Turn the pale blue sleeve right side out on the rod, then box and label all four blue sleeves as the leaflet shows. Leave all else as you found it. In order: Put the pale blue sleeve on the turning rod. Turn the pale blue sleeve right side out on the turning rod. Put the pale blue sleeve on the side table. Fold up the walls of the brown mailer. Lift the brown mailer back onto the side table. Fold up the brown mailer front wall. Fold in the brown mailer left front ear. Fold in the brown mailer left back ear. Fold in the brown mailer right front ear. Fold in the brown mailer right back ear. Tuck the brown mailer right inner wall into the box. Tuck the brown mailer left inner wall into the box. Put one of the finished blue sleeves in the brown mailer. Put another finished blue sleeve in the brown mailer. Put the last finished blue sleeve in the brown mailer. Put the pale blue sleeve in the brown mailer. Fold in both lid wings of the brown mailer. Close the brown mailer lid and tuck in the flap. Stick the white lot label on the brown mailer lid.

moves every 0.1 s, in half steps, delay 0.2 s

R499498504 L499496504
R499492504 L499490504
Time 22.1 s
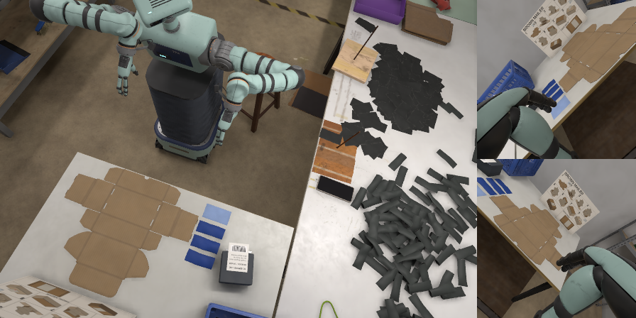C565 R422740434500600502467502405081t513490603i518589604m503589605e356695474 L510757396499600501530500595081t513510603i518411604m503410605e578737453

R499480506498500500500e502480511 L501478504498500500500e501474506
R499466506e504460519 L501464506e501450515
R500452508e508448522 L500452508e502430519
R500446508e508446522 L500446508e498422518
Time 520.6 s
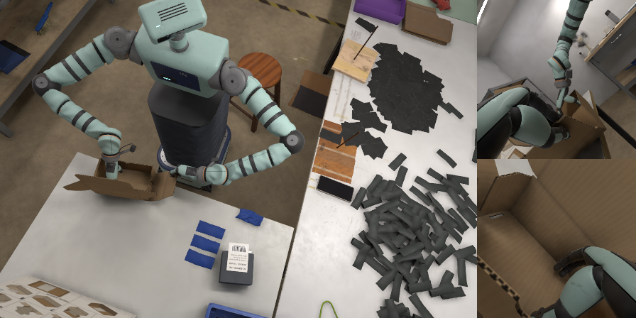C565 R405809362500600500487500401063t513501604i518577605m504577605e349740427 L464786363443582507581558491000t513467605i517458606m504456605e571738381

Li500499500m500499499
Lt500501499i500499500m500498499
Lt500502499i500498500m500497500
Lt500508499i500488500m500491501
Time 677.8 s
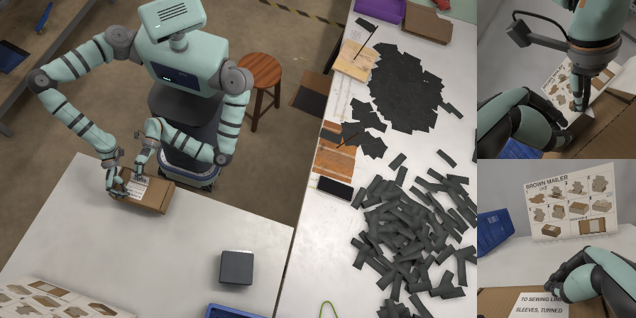C565 R421788341572556459450500413000t511542602i517538603m503540603e354724419 L431786360486575435516566573009t515474605i518452605m503451605e511782384

L510490510511500496500t497511499i500489501m500489501
Lt497519499i499484501m500485501
Lt497524498i499483500m500484500
Lt498521498
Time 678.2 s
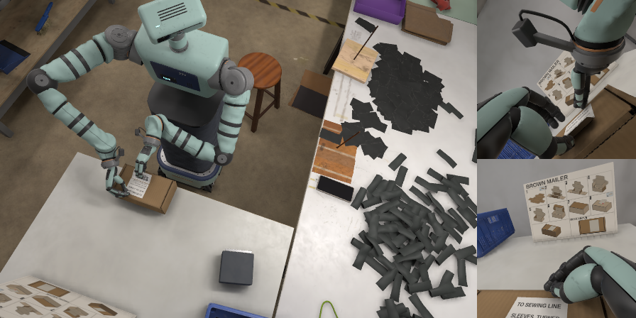C565 R421788341572556459450500413000t511543602i517538603m503540602e354724419 L433785362488579441518561577027t513482604i518442605m503442606e511784386

Lt498517498
R500504502 Lt499510499
L502498500t501500501m500499500
R500506500 L502498500502500498500t502497502i500496500m500495500
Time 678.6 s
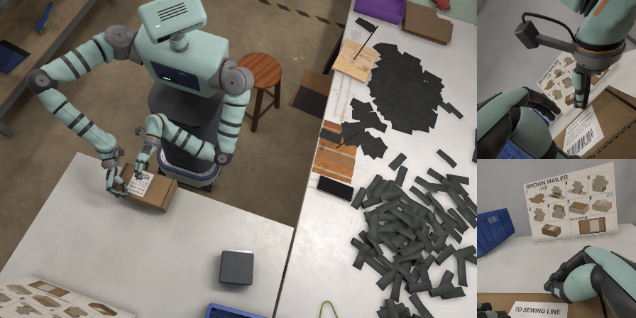C565 R421788341572556458450500413000t511543601i517538603m503540602e354724419 L433785362488580441518561578063t511504602i517428605m503429605e511784386

L505490505513502499500t502494502
L510486512521504496500i500496500m500495500e499506506
L512496523524506495500t500502501i500493500m500493500
L511508533526506493500t500501500i500497500m500497500
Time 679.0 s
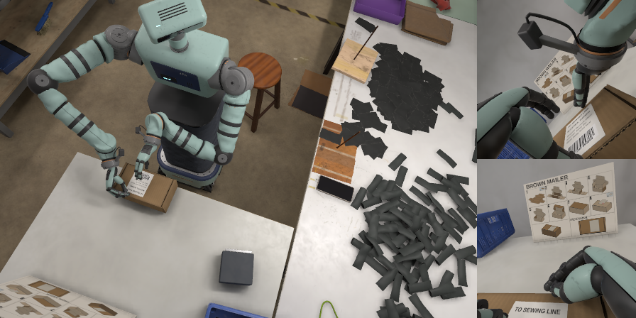C565 R421789341572556458450500413000t511543602i517538603m503540602e354724419 L434783364488585448520553582063t513500604i517424605m503424605e510785387

L511516543528506494500t500506500i500493500m500494500
L510522547528506494500t500503500i500497500m500497500
L508520539526506493500t500507499i500493499m500492500
L507516524522504494500t500506499i500494499m500493500e497514526
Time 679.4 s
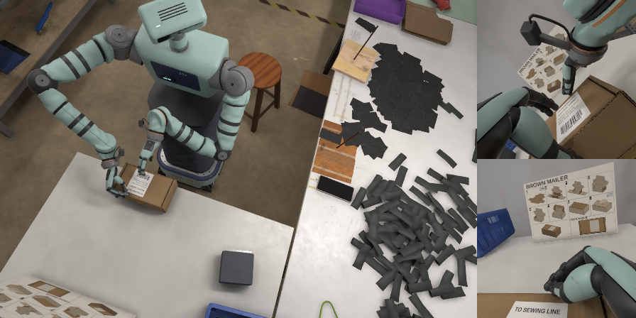C565 R421789341572556458450500413000t511543602i517538603m503540602e354724419 L436787373490594467527534590075t513505604i518416605m503417605e509792396

L506514511513502497500e505506507
L503514505
hold
L502500500
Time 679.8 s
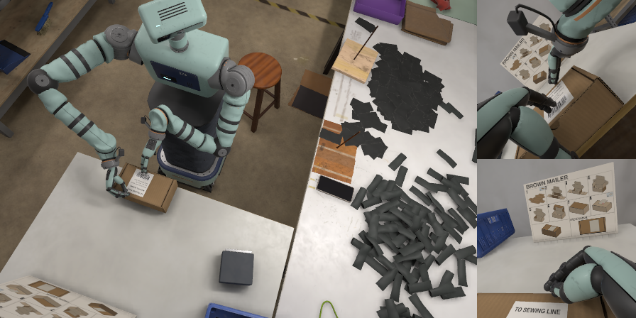C565 R421789341572556458450500413000t511543602i517538603m503540602e354724419 L437791377492597477529524593081t512510603i518411604m503411605e509794400

hold
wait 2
L500500500
L500502500
L500502500
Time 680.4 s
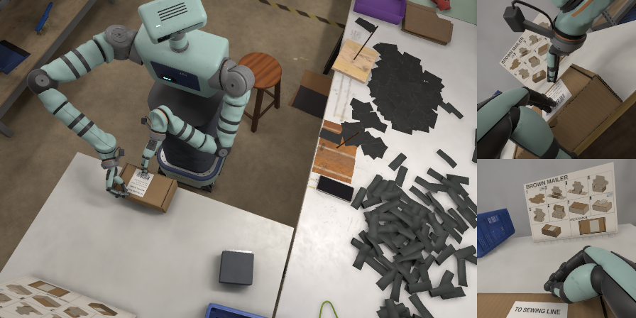C565 R421789341572556458450500413000t511543602i517538603m503540602e354724419 L438792377492597477529524593081t512511603i518410604m503411605e510794400

L502502500
L502502500
L500502500
L500502500
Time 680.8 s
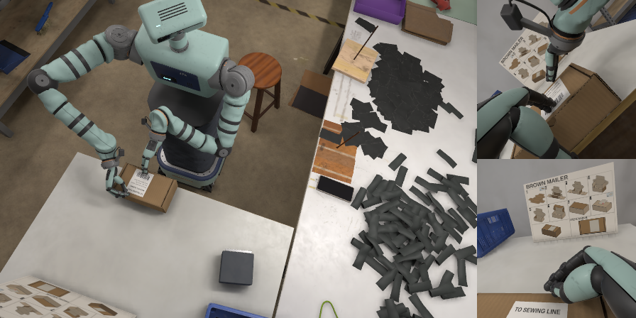C565 R421789341572556458450500413000t511543602i517538603m503540602e354724419 L438793377492597477529524593081t512511603i518410604m503410605e510794400

R500504502 L500502498
L498502491
R500506500 L494502482m501500500
L492500478
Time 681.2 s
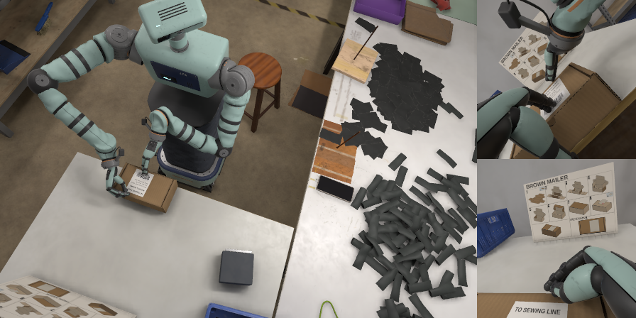C565 R421789341572556458450500413000t511543602i517538603m503540602e354724419 L437793376492597477529524593081t512511603i518410604m503410605e511794399

L491500476
L491500476
L493500476m500501500
L493502476
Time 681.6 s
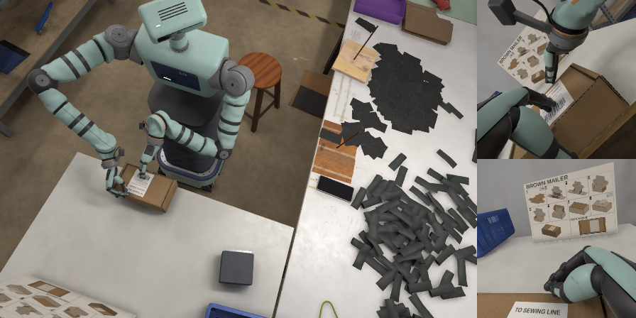C565 R421789341572556458450500413000t511543602i517538603m503540602e354724419 L435794371492597477529524593081t512511603i518410604m504410605e510791395

L493502476
L493502476
L491502476m499501501
L491502476
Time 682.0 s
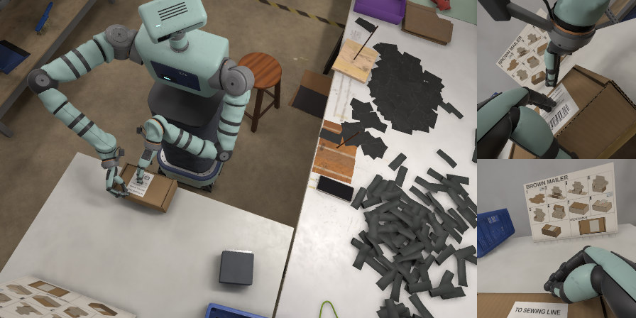C565 R421789341572556458450500413000t511543602i517538603m503540602e354725419 L433794366492597477529525592081t512511603i518410604m504410605e510788391

L492502478
L497502485
hold
L500504498
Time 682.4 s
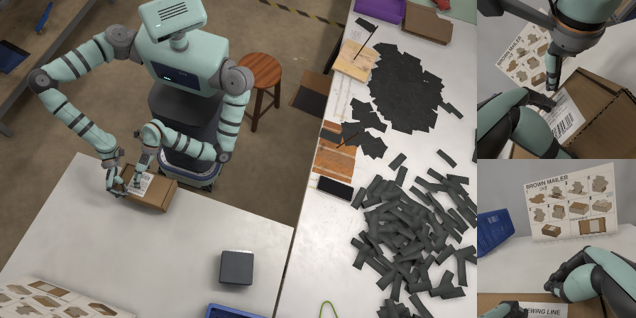C565 R421789341572556458450500413000t511543602i517538603m503540602e354725419 L432794362492597476529525592081t512511603i518410604m503410605e510786389

hold
R500496500
R496482501
R489468502e497466505 Lm501501501
R482458508t505515492i499490495m501496498e496450511 L502502502
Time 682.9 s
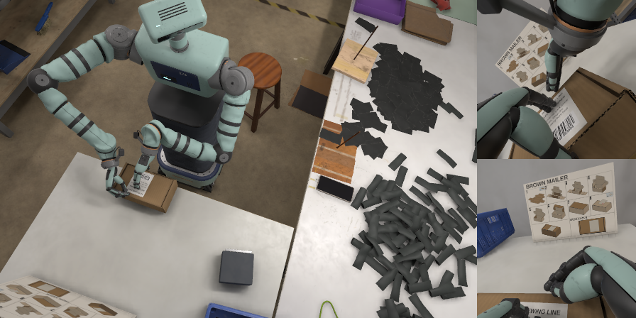C565 R421787341572556458450500413000t511543601i517538603m502541603e354723419 L432794361492597476529525592081t512511603i518410604m503410605e510786389

R472456515t503501499i500500499m501500500e490450520
R454454523t502485503i501513502m500509502e478448538
R438454532t502490503i500507502m501505502e468452555
R431456535t502485503i500510501m500509501e461462567 Lm500503501
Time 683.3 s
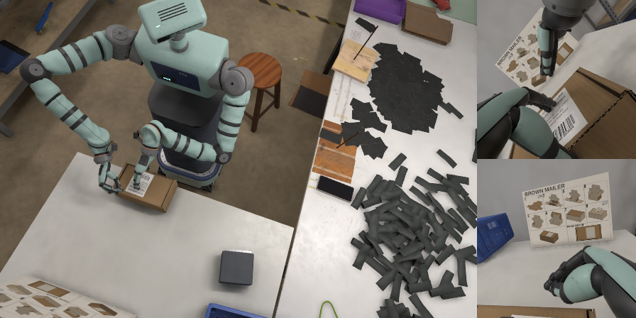C565 R414778344572556458450500413000t511541601i518542604m503543604e351712425 L432794361492597476529525592081t512511603i518410604m503409605e510786389

R433460535t501493501i500503500m501503500
R436458533t500491500i500508500m500508500e471472569
R436456533t500497500i500502500m500502500e477470569
R437454536t500493500i500507500m500507500 Lm501503501
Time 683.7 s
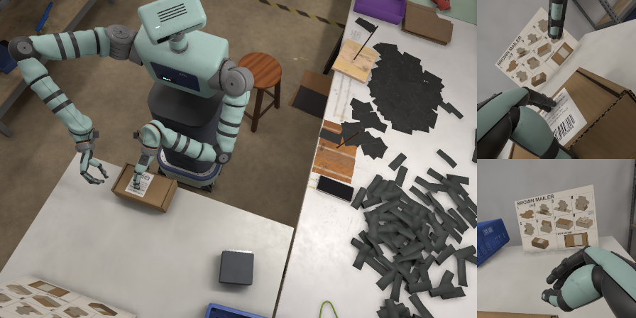C565 R399769352572556458450500414011t512528604i518551605m503551605e343704440 L432794361492597476529525592081t512511603i518410604m503409605e510787389

R442458535t500490500i500510500m500510500
R463472521t500485500i500515500m500515500 L502504502m501504501
R489488506t500485500i500514500m500514500
hold
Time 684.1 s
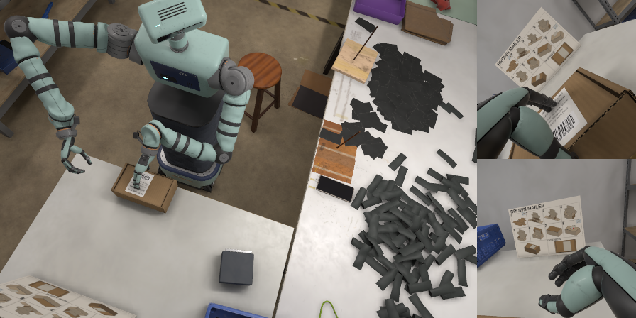C565 R387761358572556458450500413033t512517604i518563605m503563605e340701454 L432794361492597476529525592081t512511603i518410604m503409605e510786389

Ri500505500
Lm501505501
hold
hold
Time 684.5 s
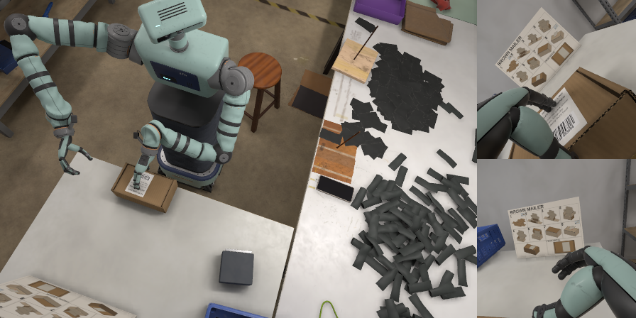C565 R386761358572556458450500413053t512507604i518572605m503572605e339701455 L432794361492597476529525592081t512511603i518410604m503409605e510786389

R504496501 Lm502506501
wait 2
L502502502
hold
L498502498
L497502487m501506502
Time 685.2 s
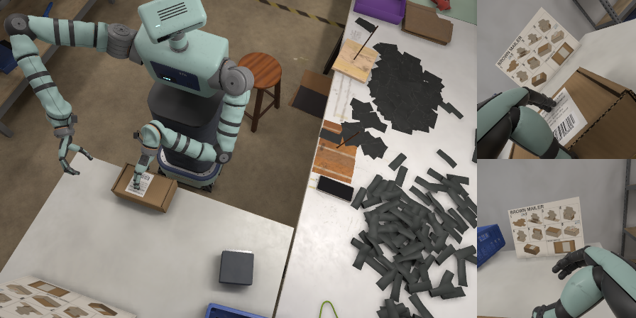C565 R387761358572556459450500413053t512507604i518572605m503572605e340700455 L432794361492597476529525592081t512511603i518410604m504410605e510786389

R502498500 L494504480
L493504476
L493504474
L495504476m500502501
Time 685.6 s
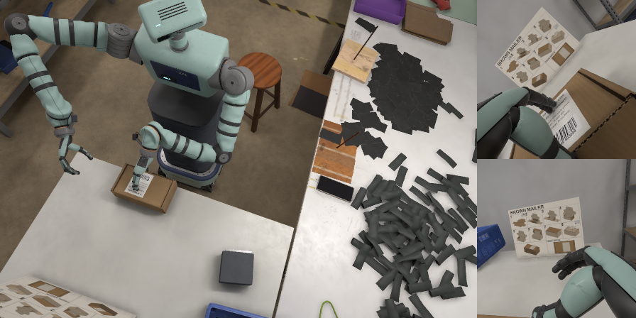C565 R387761358572556458450500413053t512507604i518572605m503572605e340701454 L430793358492597476529525592081t513511603i518410604m504413606e509784386

L495504476m500501501
L495504476
L496504481m499500500
hold
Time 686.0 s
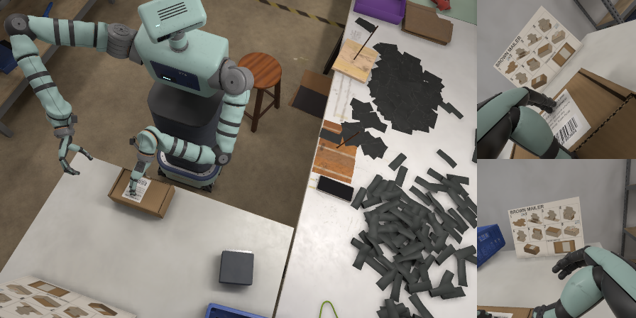C565 R387761358572556458450500413053t512507604i518572605m503572605e340701454 L429793353492597476529525592081t513511603i518410604m504413606e509781384

Lm499499500
hold
hold
Lm499499501
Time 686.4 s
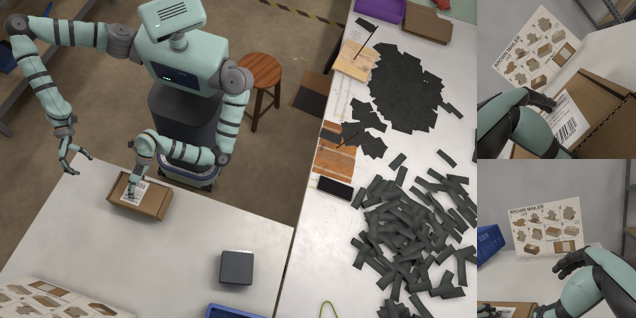C565 R387761358572556458450500413053t512507604i518572605m503572605e340700454 L428793351492597476529525592081t513511603i518410604m504411605e509781383

L502496500500500500500
L504494501502500500500
L504490501
L503488503m501500499
L507472508
L515444515
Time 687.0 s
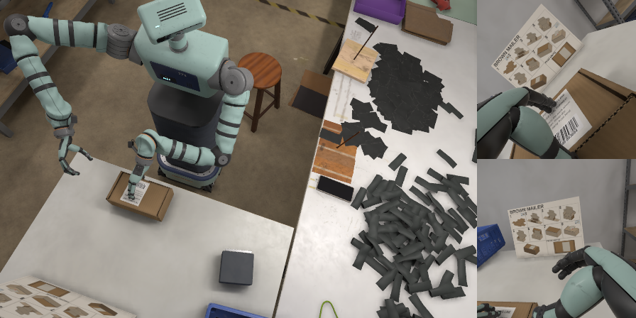C565 R387761358572556459450500413053t512506604i518572605m503572605e340700455 L428792351492597477529524593081t513511603i518410604m503411606e508781383

L530428514e491502504
L550430506e504502501
L566436500e513508505
L574438497e514512509
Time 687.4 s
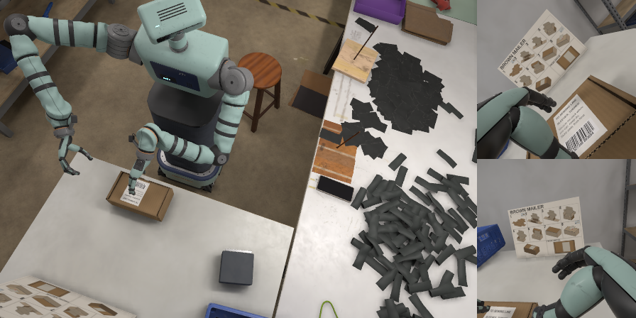C565 R387761358572556458450500413053t512506604i518572605m503572605e340700455 L433781353491597477529524592081t513511603i518411604m504411605e508782385

L578438496e508512512
L580440497e497514516
L574444497e487510514
L562450499e462512527
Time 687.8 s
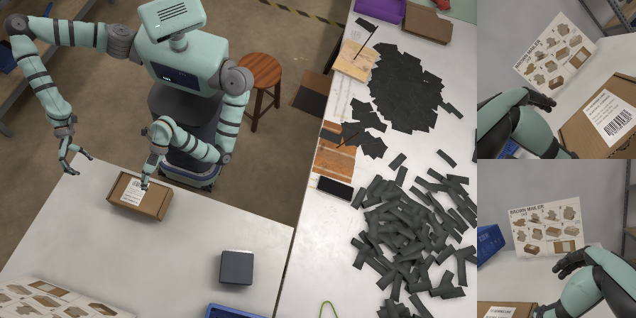C565 R387761358572556459450500413053t512507604i518572605m503572605e340700455 L449768352491597477530524592081t513511603i518411604m504411605e509785388

L553454501e406520568
L540470504e409512564
L522488505e459502528
hold
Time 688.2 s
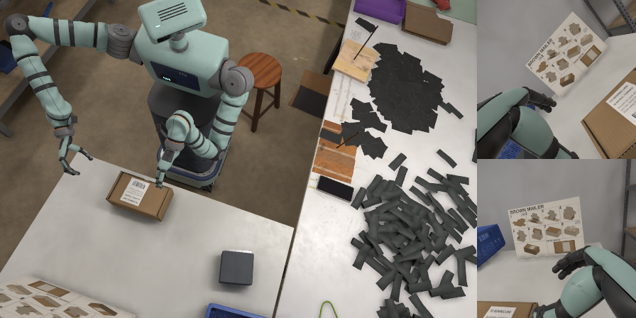C565 R387761358572556459450500413053t512507604i518572605m503572605e340700455 L461758352490597478530524592081t513511603i518411604m504411605e494788399

hold
hold
hold
hold
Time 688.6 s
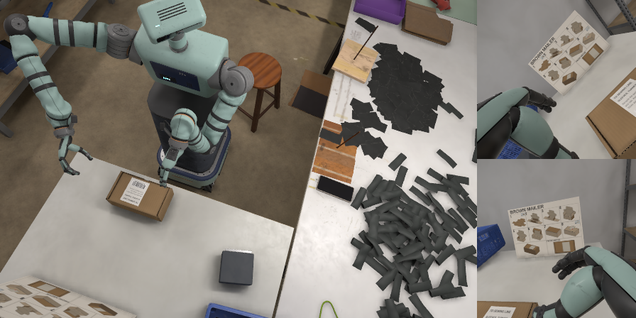C565 R387761358572556459450500413053t512506604i518572605m503572605e340700454 L463757352492597477529524593081t513511603i518411604m504411605e493788400

L503496505
L503496505
hold
hold
